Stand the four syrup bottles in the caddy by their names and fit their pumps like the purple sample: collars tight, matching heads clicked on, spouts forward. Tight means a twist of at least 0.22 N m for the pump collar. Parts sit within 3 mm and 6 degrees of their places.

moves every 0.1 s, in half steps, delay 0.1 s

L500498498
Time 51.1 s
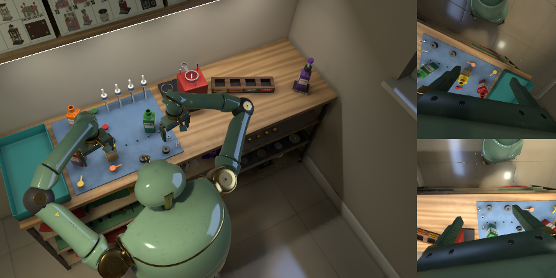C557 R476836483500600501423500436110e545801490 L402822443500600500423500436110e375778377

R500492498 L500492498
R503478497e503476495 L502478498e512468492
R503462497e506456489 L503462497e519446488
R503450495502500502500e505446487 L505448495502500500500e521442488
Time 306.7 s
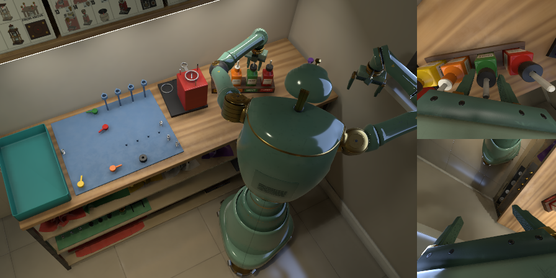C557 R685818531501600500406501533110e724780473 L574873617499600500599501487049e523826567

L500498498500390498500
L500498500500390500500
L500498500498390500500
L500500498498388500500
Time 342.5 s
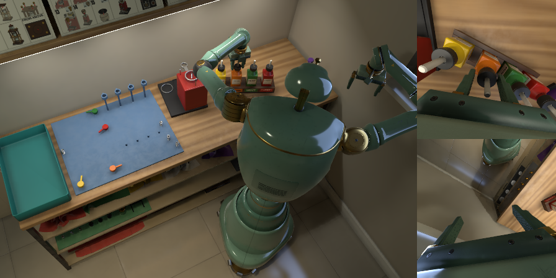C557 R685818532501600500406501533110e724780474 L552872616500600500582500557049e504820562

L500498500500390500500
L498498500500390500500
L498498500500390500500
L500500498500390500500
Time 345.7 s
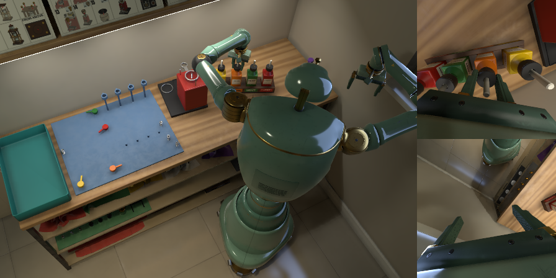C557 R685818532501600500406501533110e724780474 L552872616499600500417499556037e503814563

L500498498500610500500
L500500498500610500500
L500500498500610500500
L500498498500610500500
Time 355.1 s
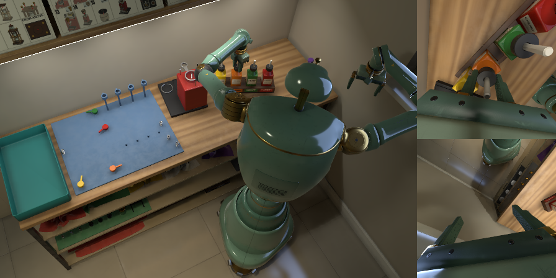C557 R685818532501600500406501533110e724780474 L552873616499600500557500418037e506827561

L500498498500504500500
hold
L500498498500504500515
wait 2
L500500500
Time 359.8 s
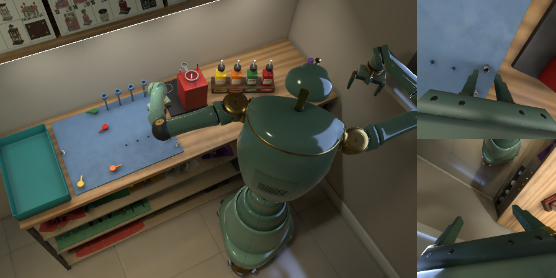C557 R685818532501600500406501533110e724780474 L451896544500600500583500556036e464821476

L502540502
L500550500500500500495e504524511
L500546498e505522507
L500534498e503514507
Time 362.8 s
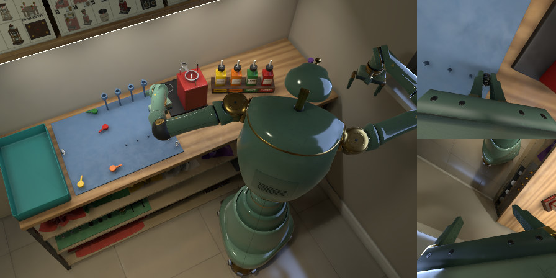C557 R685818532501600500406501533110e724780474 L453892545499600501583500556015e463819475

Re500500500 L537400508e493454496
L551404511e493452503
L561410513e493456513
L570416515e492460517
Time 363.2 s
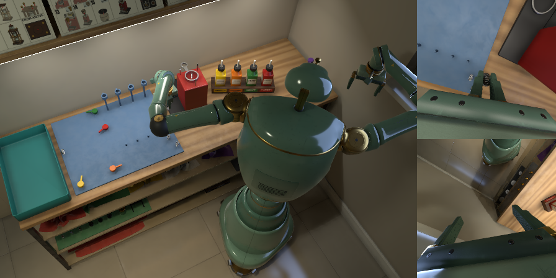C557 R685818532501600500405501533110e724780474 L466869548499600501583501556015e462809475

L578424517
L582430520
L585436523
L590440528
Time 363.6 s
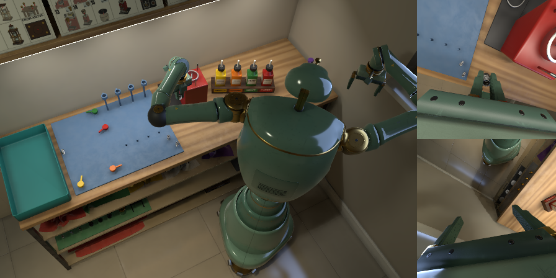C557 R685818532501600500406501533110e724780474 L484853553499600501583501556015e460800483

L593446533e496482577
L594456537e499494590
L595464543
L598474548
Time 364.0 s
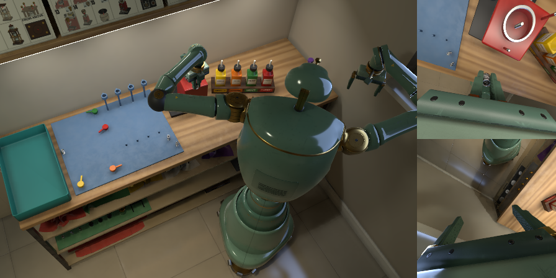C557 R685818532501600500406501533110e724780474 L505844562499600500583501556015e460797503

L598482550
L597488554
L594492555
L594494555
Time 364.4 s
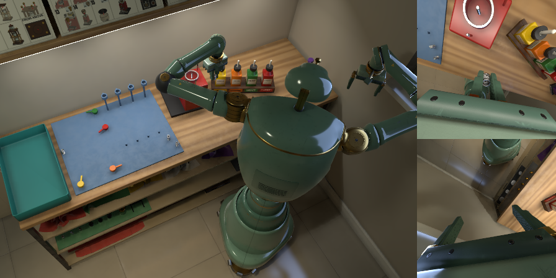C557 R685818532501600500406501533110e724780474 L526842574499600500583501556015e468802529

L594494555
L595494553
L595494553e580504585
L594494555e584498576
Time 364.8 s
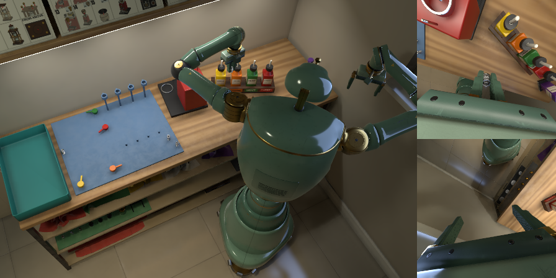C557 R685818532501600500406501533110e724780474 L545841585499600499583501556015e485806551

L594494557
L594496557
L594494555
L592494555
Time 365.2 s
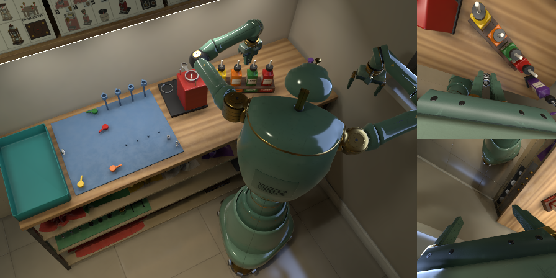C557 R685818532501600500406501533110e724780474 L569840599499600499583501556015e506805565

L592494557
L592496557
L590500556
L583518551
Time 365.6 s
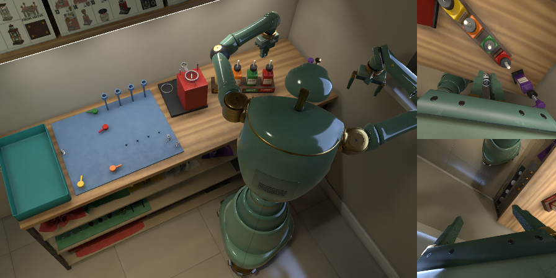C557 R685818532501600500406501533110e724780474 L590840611499600499583502556015e530804572

L570540544
L543554528
L515552514
L499530506
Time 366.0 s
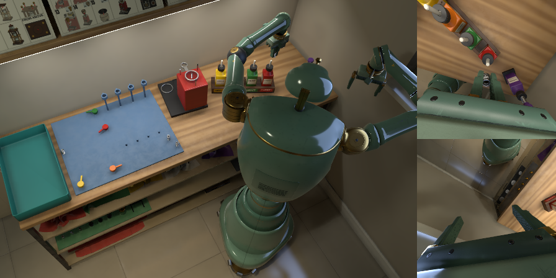C557 R685818532501600500406501533110e724780474 L598850616499600499583501556015e544810571

L496508501
hold
hold
hold
hold
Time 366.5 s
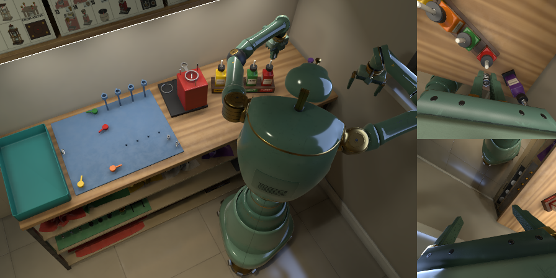C557 R685818532501600500406501533110e724780474 L598851616499600500583500556015e543811571

hold
L495512505
L492526508
L494530507
L498526502
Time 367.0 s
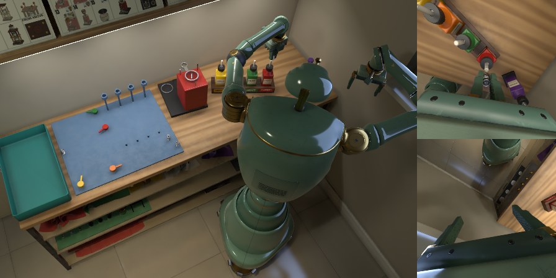C557 R685818532501600500406501533110e724780474 L596856618499600500583501556015e543814571

L500512498
L498506498
hold
hold
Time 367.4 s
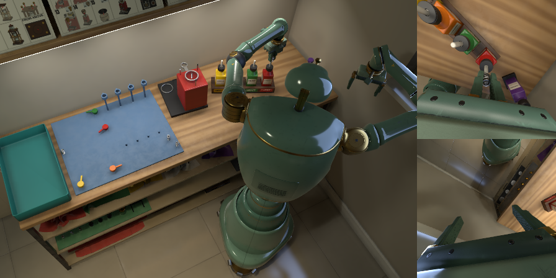C557 R685818532501600500406501533110e724780474 L597856618499600501583500556015e543815571

L498500498
L500494498
L500494500
L500496500
L500500500
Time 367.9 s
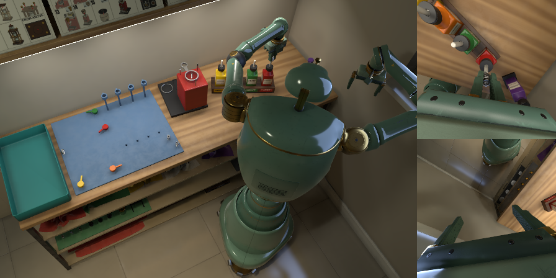C557 R685818532501600500406501533110e724780474 L597856618499600500583501556015e543814571

L500504500
L500506500
L500506498
L500506498
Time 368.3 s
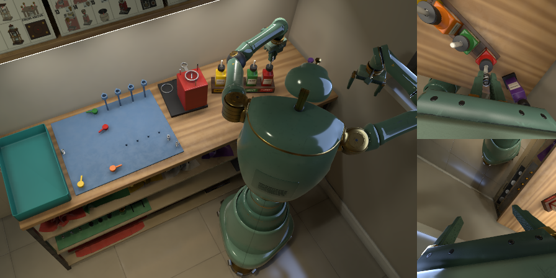C557 R685818532501600500406501533110e724780474 L597856618499600500583500556015e544814571

hold
hold
L500500498
L498494500
hold
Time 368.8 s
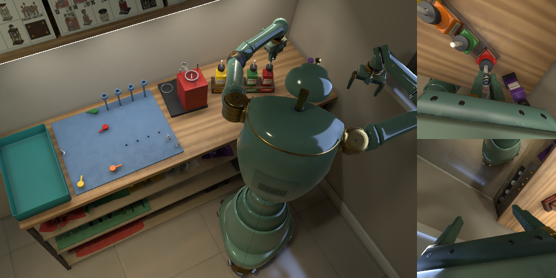C557 R685818532501600500406501533110e724780474 L597856618499600500583500556015e544814571

L496496499
L496500499
L498504500
L500508500
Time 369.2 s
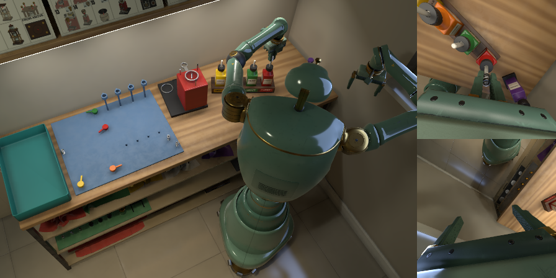C557 R685818532501600500406501533110e724780474 L596856618499600500583500556015e543814571

L500506498
L500506498
hold
hold
L500500498
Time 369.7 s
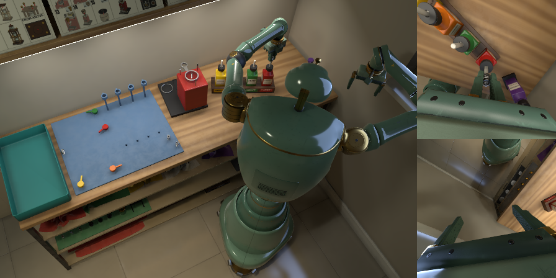C557 R685818532501600500406501533110e724780474 L596856618499600501583500556015e543814571

L500494498
L501494496
L501496494
L501500496
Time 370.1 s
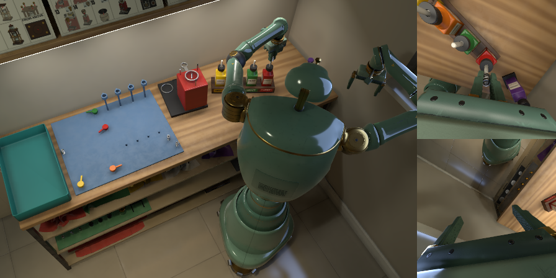C557 R685818532501600500406501533110e724780474 L597856617499600500583500556015e543814571

L500504498
L500508500
L498506500
L498506500
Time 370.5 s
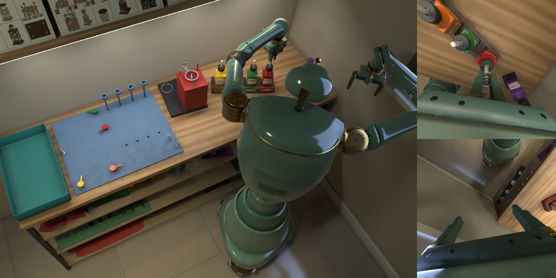C557 R685818532501600500406501533110e724780474 L597856617499600500583500556015e543815571

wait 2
L498500500
L498494500
L496494499
L496496499
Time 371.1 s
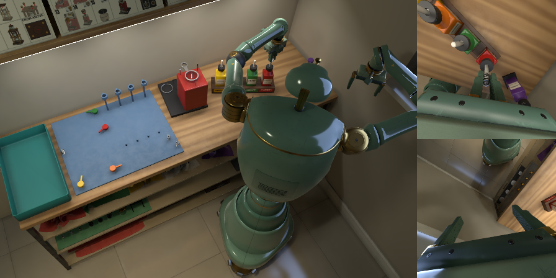C557 R685818532501600500406501533110e724780474 L597856617499600500583500556015e543814571

L498500500
L498504500
L500508500
L500506500
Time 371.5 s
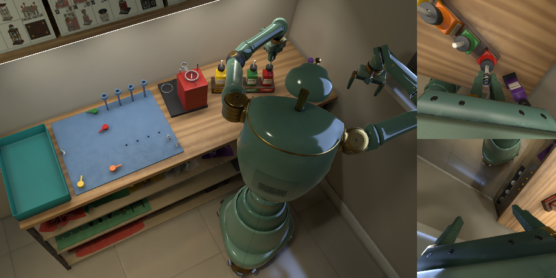C557 R685818532501600500406501533110e724780474 L596856618499600500583500556015e543815571

L498506500
hold
hold
L500500500
L500494500
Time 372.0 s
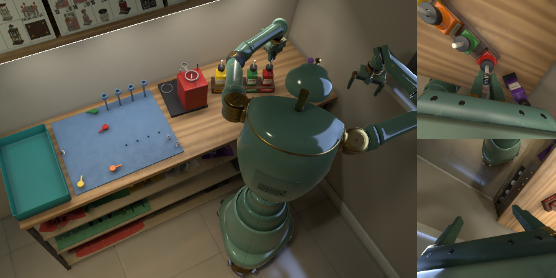C557 R685818532501600500406501533110e724780474 L596856618499600500583500556015e543815571

L504494499
L507496497
L504500499
L502504500
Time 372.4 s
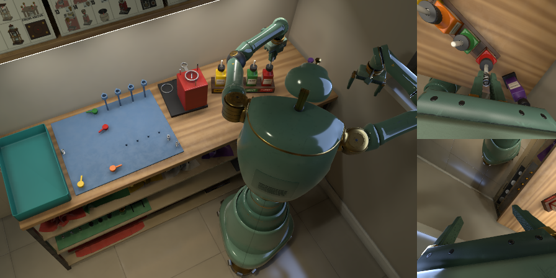C557 R685818532501600500406501533110e724780474 L597856618499600500583501556015e544814571

L500506500
L498506498
L498506498
hold
